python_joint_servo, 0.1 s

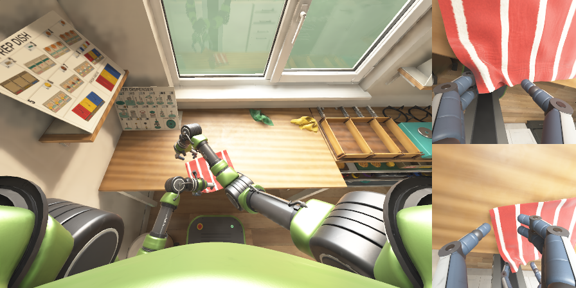R joints -38 26 76 -147 87 -66, 488 166 871, 2 -7 -100, 28 -96 7, 45, tips 0 -32 145, 12 31 147, -12 30 147. L joints -12 -27 119 -131 70 -72, 311 63 808, 6 -22 -97, 25 -94 22, 58, tips 0 38 146, 12 -37 146, -12 -36 147. Torso joints 648. Base. Head 0 58. Camera 101 1 1640, 53 0 -85, 0 -100 0
right.servo_j([-0.668, 0.447, 1.324, -2.563, 1.522, -1.145])
right.gripper.move(0.045)
right.move_thumb(0.000, -0.032, 0.145)
right.move_index(0.012, 0.031, 0.147)
right.move_middle(-0.012, 0.030, 0.147)
left.servo_j([-0.218, -0.477, 2.072, -2.284, 1.213, -1.250])
left.gripper.move(0.058)
left.move_thumb(0.000, 0.038, 0.146)
left.move_index(0.012, -0.037, 0.146)
left.move_middle(-0.012, -0.036, 0.147)
torso.move(0.648)
base.move(0.000, 0.000, 0.000)
head.move(-0.001, 1.013)

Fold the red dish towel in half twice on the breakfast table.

left.servo_j([-0.213, -0.483, 2.077, -2.299, 1.219, -1.251])
left.gripper.move(0.049)
left.move_thumb(0.000, 0.032, 0.145)
left.move_index(0.012, -0.032, 0.146)
left.move_middle(-0.012, -0.032, 0.146)
